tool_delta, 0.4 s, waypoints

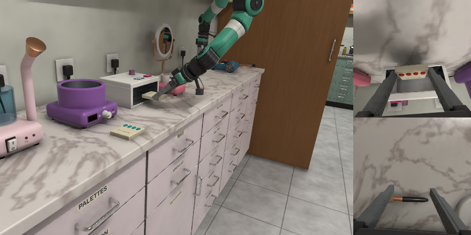R 167 216 1692, 0 100 0, -47 0 -88, 80. L -45 272 1028, -66 66 34, -45 1 -89, 69. Base. Camera 323, 2 33 94, 100 -6 0

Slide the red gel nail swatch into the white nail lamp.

R500500500 L469503561499501500491
